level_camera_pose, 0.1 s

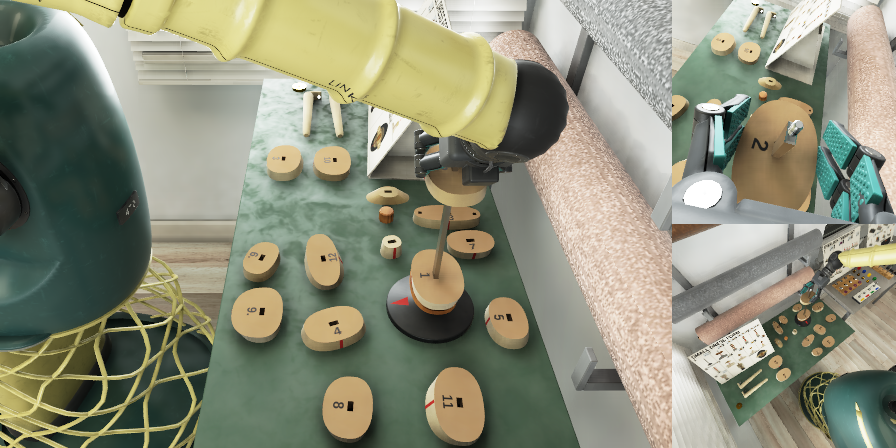R 157 410 597, 0 70 72, 100 -1 1, 77. Base. Camera 698, 0 66 75, 100 -1 0
R539603399500570572600499501077 B500500500

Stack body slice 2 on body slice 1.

R539610399500570572600499501063
